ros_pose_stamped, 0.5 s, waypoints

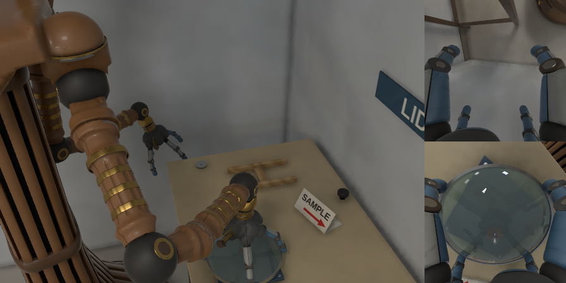R 411 -444 834, 0 1 -100, 43 90 0, 195, tips 0 -127 167, 127 0 167, 0 125 168, -126 -1 168. L 503 346 702, 33 -10 -94, -85 -45 -25, 195, tips 0 110 179, 110 0 179, 0 -110 179, -110 0 179. Base. Camera -99 -1219 1911, 39 72 -57, 86 -50 -5
right_pose: {position: {x: 0.4115, y: -0.4439, z: 0.8341}, orientation: {x: -0.222, y: -0.975, z: -0.003, w: 0.001}}
right_gripper: {position: 0.1954}
right_thumb: {thumb_x: 0.0000, thumb_y: -0.1273, thumb_z: 0.1665}
right_index: {index_x: 0.1270, index_y: 0.0000, index_z: 0.1670}
right_middle: {middle_x: -0.0002, middle_y: 0.1249, middle_z: 0.1684}
right_ring: {ring_x: -0.1258, ring_y: -0.0006, ring_z: 0.1678}
left_pose: {position: {x: 0.5034, y: 0.3458, z: 0.7019}, orientation: {x: -0.836, y: 0.521, z: -0.168, w: 0.048}}
left_gripper: {position: 0.1954}
left_thumb: {thumb_x: 0.0000, thumb_y: 0.1098, thumb_z: 0.1788}
left_index: {index_x: 0.1098, index_y: 0.0000, index_z: 0.1788}
left_middle: {middle_x: 0.0000, middle_y: -0.1098, middle_z: 0.1788}
left_ring: {ring_x: -0.1098, ring_y: 0.0000, ring_z: 0.1788}
base: {forward: 0.0000, left: 0.0000, turn_left: 0.000}

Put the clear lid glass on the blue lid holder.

right_pose: {position: {x: 0.4112, y: -0.4435, z: 0.8245}, orientation: {x: -0.221, y: -0.975, z: -0.003, w: 0.001}}
right_thumb: {thumb_x: 0.0000, thumb_y: -0.1083, thumb_z: 0.1745}
right_index: {index_x: 0.1002, index_y: -0.0010, index_z: 0.1779}
right_middle: {middle_x: -0.0020, middle_y: 0.0978, middle_z: 0.1784}
right_ring: {ring_x: -0.0966, ring_y: -0.0012, ring_z: 0.1780}
left_pose: {position: {x: 0.5036, y: 0.3459, z: 0.7017}, orientation: {x: -0.836, y: 0.520, z: -0.168, w: 0.047}}
base: {forward: 0.0000, left: -0.0001, turn_left: 0.000}
